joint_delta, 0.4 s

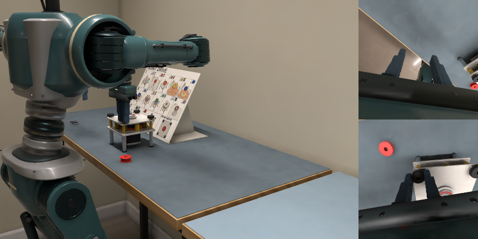R joints 88 3 -98 109 -95 83 -72, 296 63 126, 0 0 -100, 2 100 0, 24. L joints 66 95 -70 132 89 -85 -123, 296 374 162, 0 0 -100, 34 -94 0, 50. Torso joints 471. Base. Camera -480 -1050 455, 67 71 -24, 73 -69 0

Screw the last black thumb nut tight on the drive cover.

R484502509498490511925488 L500500500499500500499500 B500500500
